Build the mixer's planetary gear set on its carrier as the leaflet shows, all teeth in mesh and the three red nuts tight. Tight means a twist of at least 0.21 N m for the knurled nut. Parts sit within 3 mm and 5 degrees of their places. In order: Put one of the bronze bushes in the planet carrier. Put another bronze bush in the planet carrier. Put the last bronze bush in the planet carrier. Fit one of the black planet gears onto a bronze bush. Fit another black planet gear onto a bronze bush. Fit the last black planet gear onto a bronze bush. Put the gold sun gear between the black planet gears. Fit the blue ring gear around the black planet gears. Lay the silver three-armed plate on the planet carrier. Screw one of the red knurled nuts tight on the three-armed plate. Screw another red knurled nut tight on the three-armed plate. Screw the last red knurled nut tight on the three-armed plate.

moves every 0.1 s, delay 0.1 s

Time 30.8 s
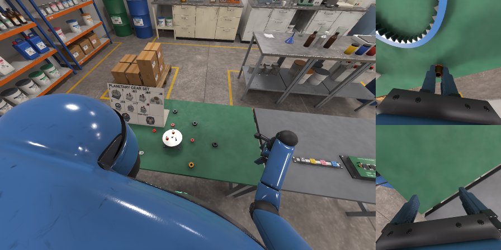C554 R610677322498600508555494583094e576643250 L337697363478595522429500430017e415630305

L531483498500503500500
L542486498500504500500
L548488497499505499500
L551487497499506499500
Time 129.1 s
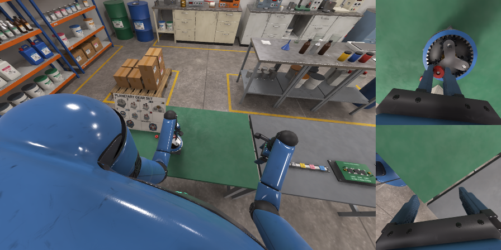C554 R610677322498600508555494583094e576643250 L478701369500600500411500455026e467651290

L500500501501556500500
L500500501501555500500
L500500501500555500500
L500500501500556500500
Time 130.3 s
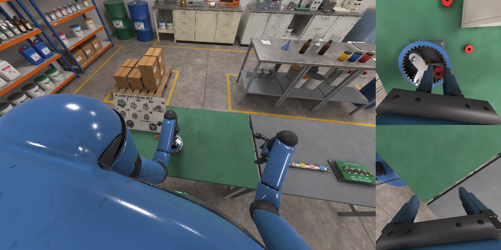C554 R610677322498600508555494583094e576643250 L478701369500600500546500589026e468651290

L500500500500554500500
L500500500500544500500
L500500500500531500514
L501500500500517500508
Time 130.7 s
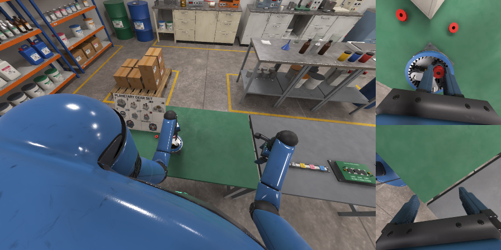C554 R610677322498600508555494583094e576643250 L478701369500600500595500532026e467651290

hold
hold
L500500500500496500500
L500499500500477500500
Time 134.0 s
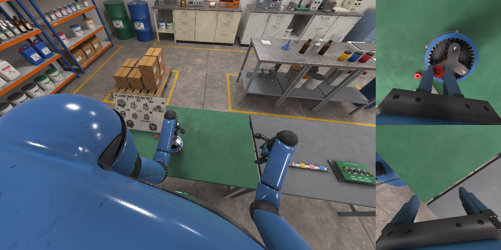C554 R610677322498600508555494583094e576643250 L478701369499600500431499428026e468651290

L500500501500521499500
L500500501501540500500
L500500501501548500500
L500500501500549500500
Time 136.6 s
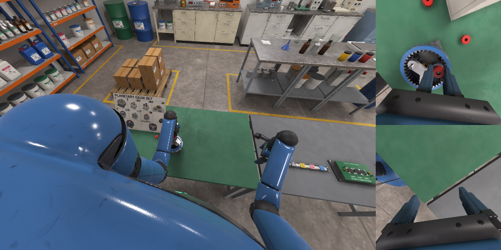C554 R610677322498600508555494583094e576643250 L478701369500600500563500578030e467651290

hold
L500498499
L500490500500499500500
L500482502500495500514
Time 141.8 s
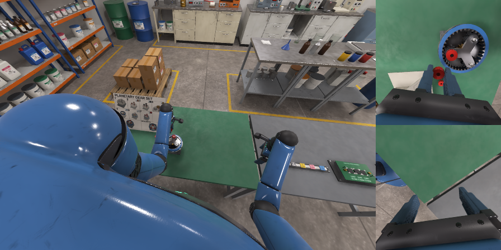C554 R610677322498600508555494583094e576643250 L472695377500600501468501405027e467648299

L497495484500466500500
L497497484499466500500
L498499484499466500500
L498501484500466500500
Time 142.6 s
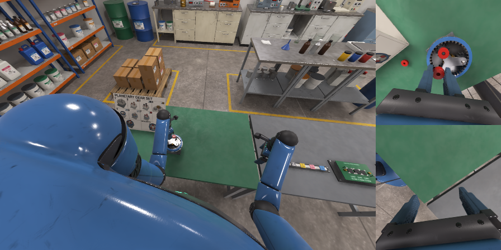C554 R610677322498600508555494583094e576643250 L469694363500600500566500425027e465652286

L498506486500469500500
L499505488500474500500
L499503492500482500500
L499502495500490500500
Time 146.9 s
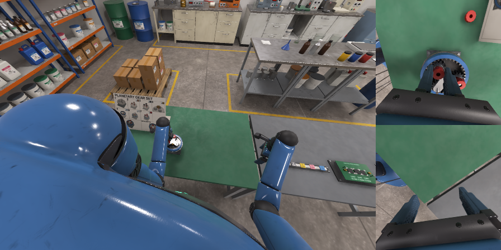C554 R610677322498600508555494583094e576643250 L468701357500600500538500593027e465653277

L501500500500553500500
L500500500500544500500
L500500500500532500515
L500500500500517500507
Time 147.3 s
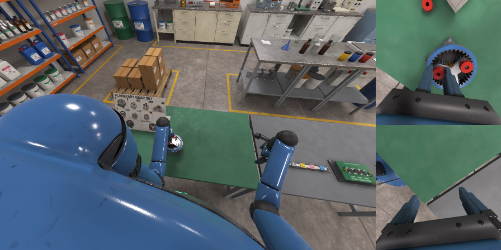C554 R610677322498600508555494583094e576643250 L468701357500600500591500541027e465653277

hold
hold
L500500500500496500500
L500499500500477500500
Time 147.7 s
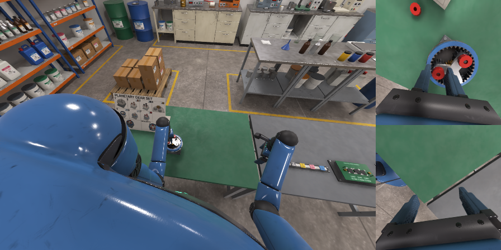C554 R610677322498600508555494583094e576643250 L468701357500600500596500526034e465653277

L500499499500458500500
L500500499500449500500
L500500500500447500500
L500500500500447500500
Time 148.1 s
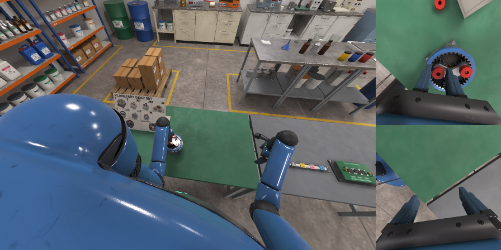C554 R610677322498600508555494583094e576643250 L468701356500600500570500572034e465653277

L500500500500447500500
L500500500500446500500
L500499500500447500500
L500499500500447500500
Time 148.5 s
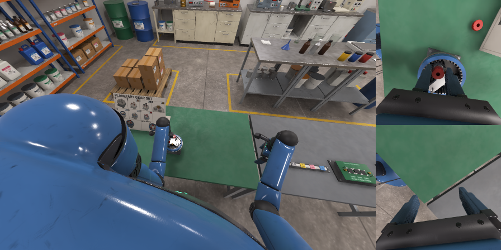C554 R610677322498600508555494583094e576643250 L468702357500600500496500600034e465653277

L500500500500447500500
L500500500500447500500
L500500500500447500500
L500500500500447500500
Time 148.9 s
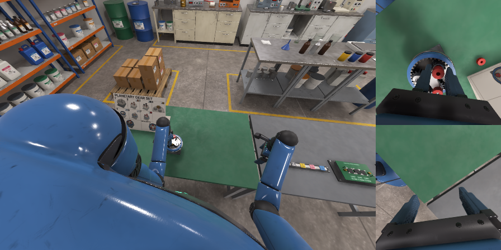C554 R610677322498600508555494583094e576643250 L468701357500600500425500566034e465653277

L500500499500447500500
L500499499500446500500
L500499500500446500500
L500500500501447500500
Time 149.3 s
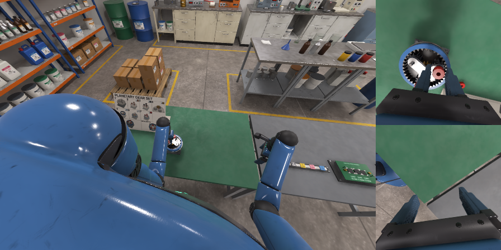C554 R610677322498600508555494583094e576643250 L468701356500600500400499492034e465653277

L500500500501447500500
L500500500500447499500
L500499500500447499500
L500500500500447500500
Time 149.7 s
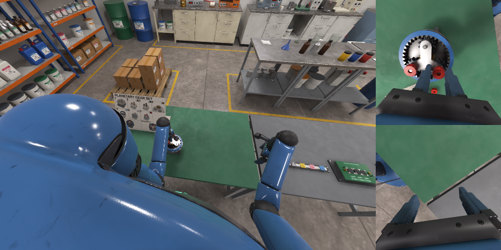C554 R610677322498600508555494583094e576643250 L468701357500600500437500422034e465653277

L500500500500447500500
L500500500500447500500
L500499499500447500500
L500499499500447500500
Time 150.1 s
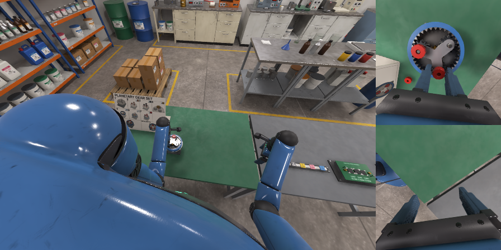C554 R610677322498600508555494583094e576643250 L468701357500600500513500401034e465653277

L500500500500449500500
L500500500500463500500
L500500500500479500500
L500500500500491500500
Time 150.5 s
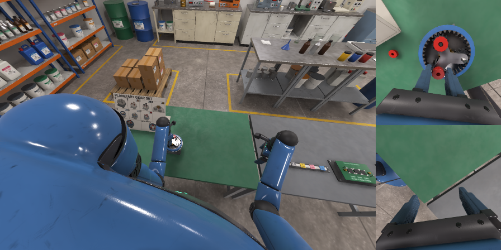C554 R610677322498600508555494583094e576643250 L469701357500600500574500433034e465653277

hold
hold
L500499500500501500488
hold
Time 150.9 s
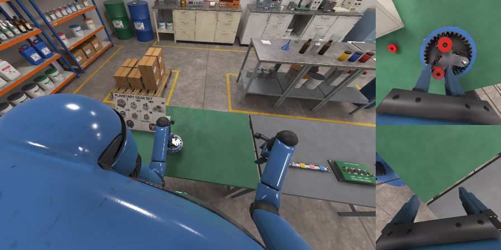C554 R610677322498600508555494583094e576643250 L469702357500600500579500439034e465653277

hold
hold
hold
hold
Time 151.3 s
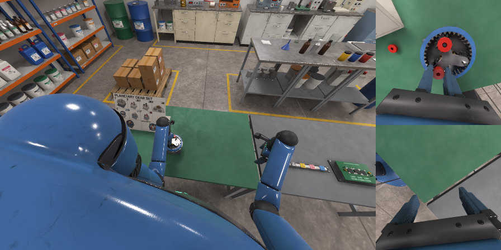C554 R610677322498600508555494583094e576643250 L469701357500600500579500439027e465653278

hold
L499500500500500500495
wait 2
L500500500500522500500
L500500500500544500500
L499500500500552500500
L499500500500553500500
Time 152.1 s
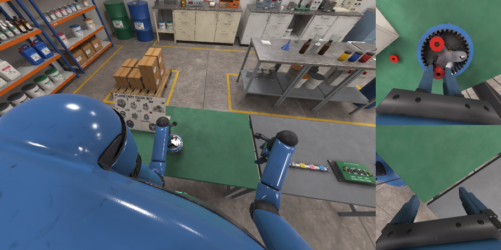C554 R610677322498600508555494583094e576643250 L469701357500600500555500417026e465653278

L499500500500553500500
L499500500500553500500
L499500500500554500500
L499500501500554500500
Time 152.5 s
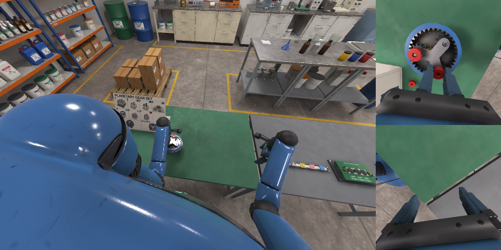C554 R610677322498600508555494583094e575643250 L468701356500600500478500402026e465653277

L499500501500553500500
L499500501500553500500
L500500501500553500500
L500500501500553500500
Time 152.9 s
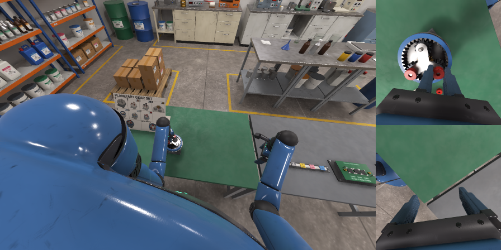C554 R610677322498600508555494583094e575643250 L468701357500600500414500449026e465653278

L500500501500553500500
L500499501500553500500
L500499501500553500500
L500499501500554500500
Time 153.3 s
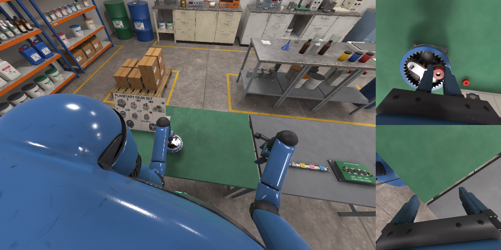C554 R610677322498600508555494583094e576643250 L468701356500600500404500526026e465653277

L500499501500554500500
L500499501500553500500
L500499501500553500500
L501499501500554500500
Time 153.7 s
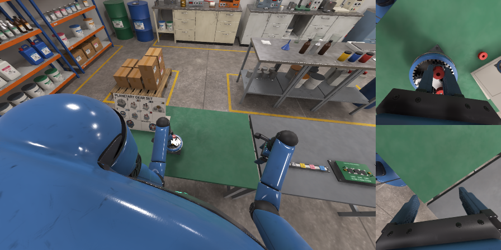C554 R610677322498600508555494583094e576643250 L468702356500600500452500588026e465653277

L501499501500553500500
L501499500500553500500
L501499500500553500500
L501499500500553500500
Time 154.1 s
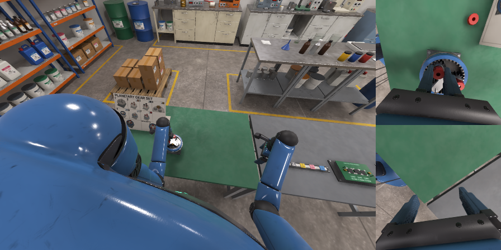C554 R610677322498600508555494583094e576643250 L468702356500600500531500595026e465653277

L501499500500553500500
L500499500500551500500
L500499500500537500500
L500499500500521500515
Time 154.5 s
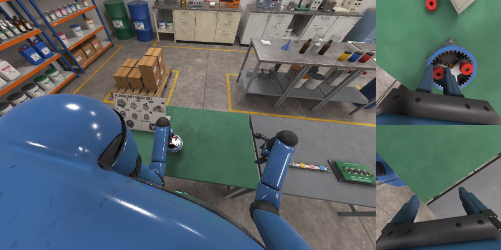C554 R610677322498600508555494583094e576643250 L468702356500600500589500545026e465653277

L500499500500509500508
hold
hold
L500500499499496500500
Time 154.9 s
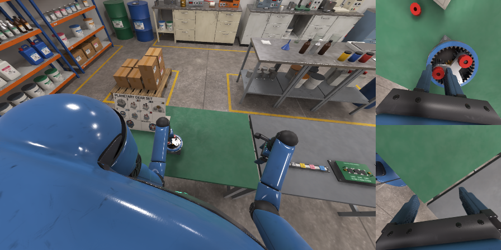C554 R610677322498600508555494583094e576643250 L468701357500600500596500527037e465653277

L500500499499477500500
L500500500500456500500
L500499500501447500500
L500499500500445500500
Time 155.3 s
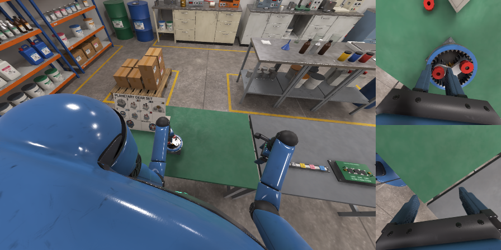C554 R610677322498600508555494583094e576643250 L468701357500600500582500558034e465653277

L500500500500444500500
L500500500500445500500
L500500499500445500500
L500500500500445500500
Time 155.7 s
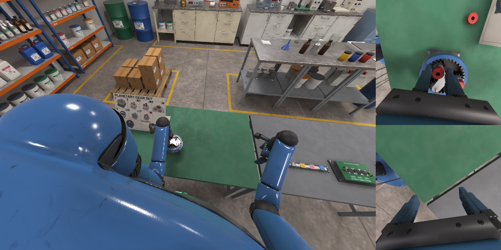C554 R610677322498600508555494583094e576643250 L468701357500600500512500599034e465653277

L500500500500445500500
L500500500500445500500
L500499499500445500500
L500499500500445500500
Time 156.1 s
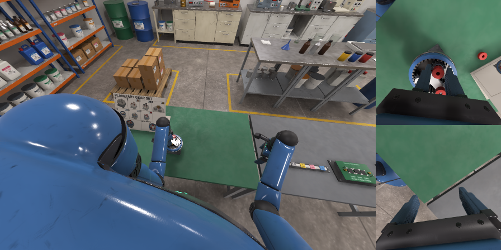C554 R610677322498600508555494583094e576643250 L468701357500600500434500575034e465653277

L500500500500445500500
L500500500500444500500
L500500500500445500500
L500500500500445499500
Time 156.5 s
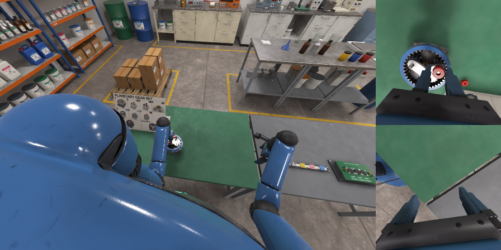C554 R610677322498600508555494583094e576643250 L468701357499600500400499502034e465653277

L500500500500445500500
L500499500500445500500
L500499500500445500500
L500500499500445500500
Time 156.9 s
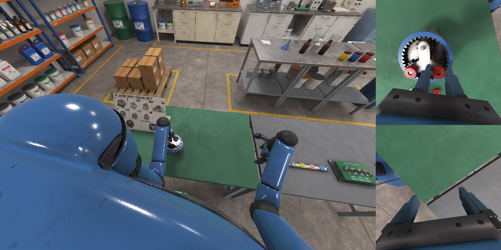C554 R610677322498600508555494583094e576643250 L469701357500600500432500427034e465653278

L500500500501445500500
L500499500501445500500
L500499500500445500500
L500500499500445500500
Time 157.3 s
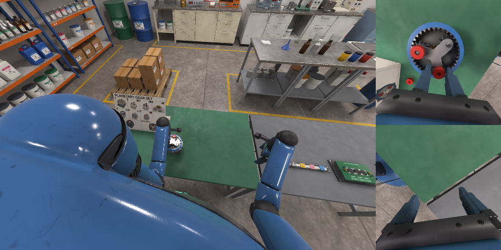C554 R610677322498600508555494583094e576643250 L468701357500600500509500400034e465653277

L500500500500445500500
L500500500500447500500
L500500500500459500500
L500500500500473500500
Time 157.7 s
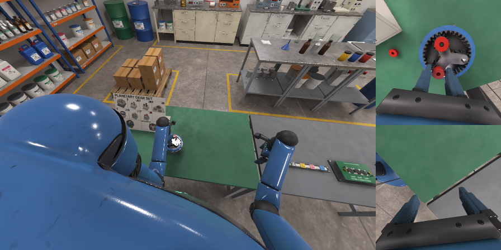C554 R610677322498600508555494583094e576643250 L468701357500600500579500439034e465653277

L500500500500487500500
hold
hold
L500499500500500500488
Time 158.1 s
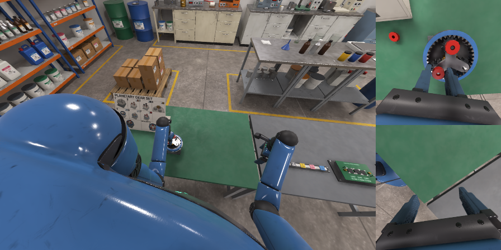C554 R610677322498600508555494583094e576643250 L469702357500600500592500460034e465653278

hold
hold
hold
hold
hold
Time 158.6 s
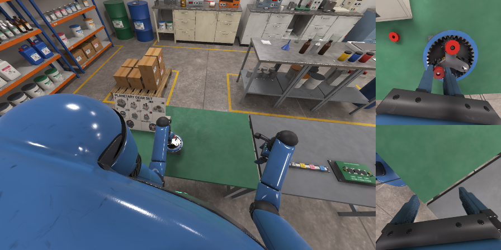C554 R610677322498600508555494583094e576643250 L469701357500600500592500460026e465653278

hold
L500500499500500500495
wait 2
L500500499500524500500
L500500499500547500500
L499500500500554500500
L499500500500555500500
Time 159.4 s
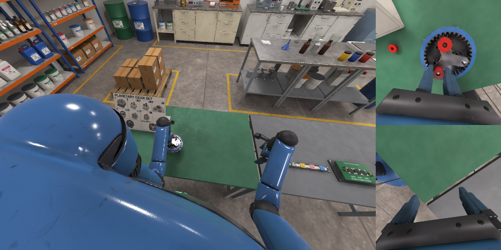C554 R610677322498600508555494583094e576643250 L469701356500600500573500431026e465653277

L499500500500555500500
L499500500500555500500
L499500500500555500500
L499500500500555500500
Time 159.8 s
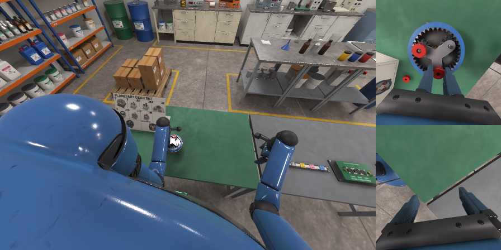C554 R610677322498600508555494583094e575643250 L468701357500600500498500400026e465653277

L499500501500556500500
L499500501500556500500
L499499501500555500500
L499499501500555500500
